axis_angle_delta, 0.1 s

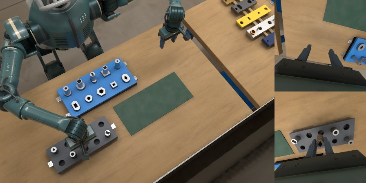R 577 -196 115, 0 0 -100, 1 -100 0, 24. L 360 379 157, 0 0 -100, 1 -100 0, 60. Base. Camera 882 -210 1253, -31 27 -91, 53 84 6

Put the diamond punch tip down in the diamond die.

right position: -1.6 2.6 1.9; rotation: -0.12 -0.01 0.99 0.5; gripper: 0.0
left position: 0.0 0.0 0.0
base: 0.0 0.0 0.0
